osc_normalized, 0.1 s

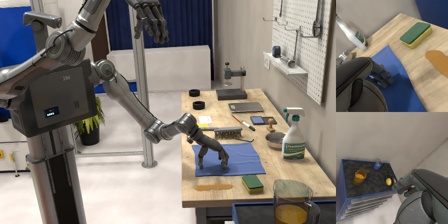R 700 95 689, 0 0 -100, 100 0 0, 114, tips 18 -13 147, 25 124 148, 5 125 149, -15 125 145, -33 123 122. L 635 463 25, 0 0 -100, -71 -71 0, 84, tips 18 -5 148, 25 -107 150, 5 -107 149, -15 -107 145, -33 -98 130. Camera 1547 -600 836, -70 62 -35, 68 73 -6

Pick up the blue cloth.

[0.000, 0.000, 0.000, 0.000, 0.000, 0.000, -1.00, 0.000, 0.000, 0.000, 0.000, 0.000, 0.000, 0.000, 0.000, 0.000, 0.000, 0.000, 0.000, 0.000, 0.000, 0.000, -0.001, 0.000, -0.007, 0.000, 0.000, 0.000, -0.15, 0.000, -0.021, 0.000, 0.000, 0.022, 0.000, 0.000, 0.023, 0.000, 0.000, 0.023, 0.000, 0.000, 0.020, 0.000]
